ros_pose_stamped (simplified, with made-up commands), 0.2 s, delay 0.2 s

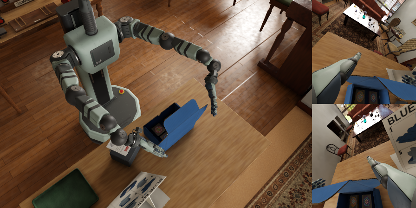R 729 -96 999, -1 96 -27, 82 -15 -55, 23, tips 47 87 62, 22 121 82, 4 126 89, -15 122 82. L 728 175 1004, 1 -96 -28, -81 -17 56, 26, tips 47 -87 62, 22 -121 81, 4 -129 86, -15 -122 82. Base. Camera 1063 -432 2017, -40 36 -84, 66 75 1
right_pose: {position: {x: 0.7290, y: -0.0962, z: 0.9988}, orientation: {x: -0.705, y: -0.370, z: -0.277, w: 0.538}}
right_gripper: {position: 0.0234}
right_thumb: {thumb_x: 0.0469, thumb_y: 0.0874, thumb_z: 0.0622}
right_index: {index_x: 0.0223, index_y: 0.1206, index_z: 0.0815}
right_middle: {middle_x: 0.0038, middle_y: 0.1262, middle_z: 0.0891}
right_ring: {ring_x: -0.0151, ring_y: 0.1218, ring_z: 0.0819}
left_pose: {position: {x: 0.7278, y: 0.1752, z: 1.0039}, orientation: {x: 0.712, y: -0.362, z: 0.276, w: 0.535}}
left_gripper: {position: 0.0257}
left_thumb: {thumb_x: 0.0470, thumb_y: -0.0869, thumb_z: 0.0624}
left_index: {index_x: 0.0222, index_y: -0.1212, index_z: 0.0809}
left_middle: {middle_x: 0.0039, middle_y: -0.1292, middle_z: 0.0855}
left_ring: {ring_x: -0.0145, ring_y: -0.1221, ring_z: 0.0816}
base: {forward: 0.0000, left: 0.0000, turn_left: 0.000}

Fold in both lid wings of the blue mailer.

right_pose: {position: {x: 0.7351, y: -0.0843, z: 1.0010}, orientation: {x: -0.710, y: -0.350, z: -0.272, w: 0.547}}
right_gripper: {position: 0.0236}
right_thumb: {thumb_x: 0.0470, thumb_y: 0.0877, thumb_z: 0.0623}
right_index: {index_x: 0.0224, index_y: 0.1208, index_z: 0.0814}
right_middle: {middle_x: 0.0038, middle_y: 0.1291, middle_z: 0.0853}
right_ring: {ring_x: -0.0152, ring_y: 0.1219, ring_z: 0.0817}
left_pose: {position: {x: 0.7294, y: 0.1713, z: 1.0008}, orientation: {x: 0.714, y: -0.339, z: 0.280, w: 0.545}}
left_gripper: {position: 0.0252}
left_index: {index_x: 0.0223, index_y: -0.1224, index_z: 0.0799}
left_middle: {middle_x: 0.0040, middle_y: -0.1284, middle_z: 0.0859}
left_ring: {ring_x: -0.0144, ring_y: -0.1220, ring_z: 0.0817}
base: {forward: 0.0002, left: 0.0000, turn_left: 0.000}
